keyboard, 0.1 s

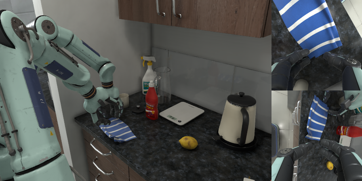R -133 545 907, 35 86 38, 62 -51 59, 22, tips 0 -23 177, 15 22 178, -15 22 178. L -162 667 1146, 2 100 6, -100 3 -8, 41, tips 0 32 177, 15 -31 178, -15 -32 178. Camera 1545, -2 42 91, 100 4 0

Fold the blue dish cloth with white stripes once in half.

R> d1 r6 s1 L> d1 f1 w1 e1 x5 thumb 0 -1 -1 index 0 -1 -1 middle 0 -1 -1
